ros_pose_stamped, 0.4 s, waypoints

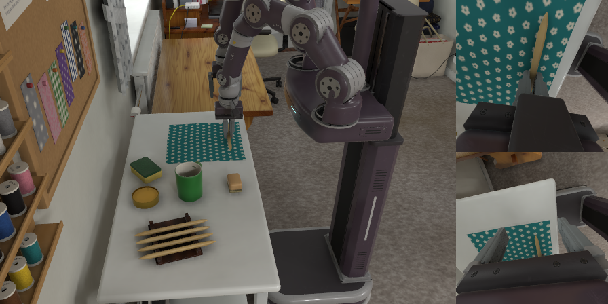R 341 -258 111, -1 0 -100, -100 1 1, 94. L 342 -92 29, 1 0 -100, -100 0 -1, 10. Base. Camera 434 1219 833, -6 -83 -56, -100 7 -1
right_pose: {position: {x: 0.3409, y: -0.2584, z: 0.1105}, orientation: {x: 0.705, y: -0.709, z: -0.003, w: 0.003}}
right_gripper: {position: 0.0940}
left_pose: {position: {x: 0.3422, y: -0.0922, z: 0.0287}, orientation: {x: -0.705, y: 0.709, z: -0.003, w: 0.004}}
left_gripper: {position: 0.0105}
base: {forward: 0.0000, left: 0.0000, turn_left: 0.000}

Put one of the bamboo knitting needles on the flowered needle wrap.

right_pose: {position: {x: 0.3407, y: -0.2586, z: 0.1105}, orientation: {x: 0.705, y: -0.709, z: -0.003, w: 0.003}}
left_pose: {position: {x: 0.3333, y: -0.0965, z: 0.0239}, orientation: {x: -0.711, y: 0.703, z: -0.003, w: 0.005}}
left_gripper: {position: 0.0005}
base: {forward: -0.0004, left: 0.0003, turn_left: 0.000}
